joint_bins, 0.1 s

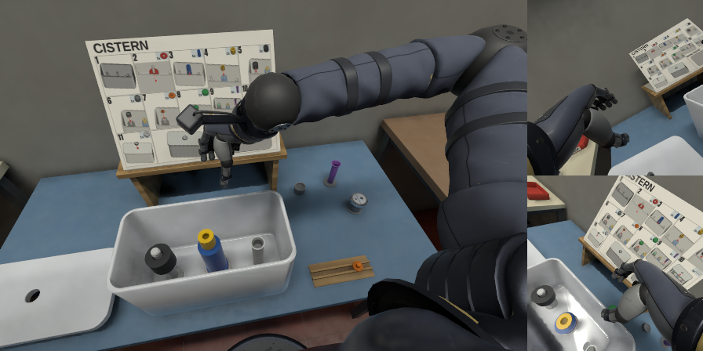R joints 105 50 -98 132 63 -67 90, 458 -89 313, -2 26 -97, 100 8 0, 65, tips 15 7 124, 24 87 126, 6 87 125, -10 40 66, -22 39 59. L joints -52 62 65 125 -70 39 160, 429 382 364, 47 -36 -81, -77 28 -57, 65, tips 15 -6 124, 21 -86 126, 4 -87 126, -13 -87 122, -27 -87 110. Torso joints 700. Base. Head -26 49. Camera 120 -34 668, 59 -28 -76, -44 -90 0

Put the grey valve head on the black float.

131 144 125 130 132 129 112 172 128 128 128 128 128 128 128 128 128 128 128 128 128 128 128 128 128 129 128 128 128 128 173 128 128 128 128 128 128 128 128 128 128 128 128 128 128 128 127 128 128 128 128 128
